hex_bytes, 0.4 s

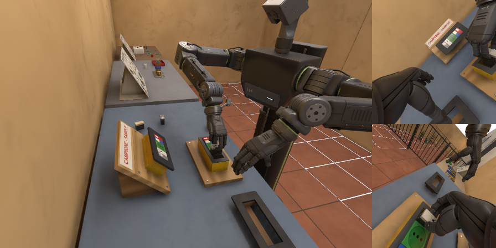R 135 434 582, -3 100 1, 27 2 -96, 16, tips 14 24 105, 19 53 105, 5 52 104, -8 36 47, -18 35 43. L 199 368 407, 0 100 0, 99 0 16, 81, tips 13 10 103, 18 -89 104, 3 -90 105, -11 -90 102, -24 -88 86. Base. Camera 539, 2 51 86, 100 -4 0

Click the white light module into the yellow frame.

7FD7F684C800800800FC0800800800800800800800800800800800800800800800800800800800800800000800800800800800800800800800800800800800800800800800800
